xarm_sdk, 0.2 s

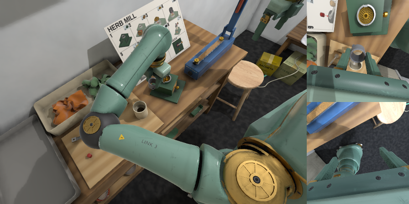R 424 -238 245, 0 0 -100, 0 -100 0, 110. L 514 221 146, 9 8 -99, -94 -33 -11, 39. Base. Camera 158 376 641, 47 -19 -86, -48 -87 -7
right.set_servo_cartesian([423.7, -237.9, 245.5, 179.9, 0.0, 0.0])
right.set_gripper_position(850)
left.set_servo_cartesian([513.7, 220.8, 146.4, -173.7, 2.7, -70.5])
left.set_gripper_position(299)
base.move(0.0, 0.0, 0.0)

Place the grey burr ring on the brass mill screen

right.set_servo_cartesian([423.7, -238.2, 245.3, 180.0, 0.0, 0.0])
left.set_servo_cartesian([535.6, 170.5, 151.3, -173.1, 4.8, -86.3])
left.set_gripper_position(220)
base.move(0.0, -0.1, 0.0)
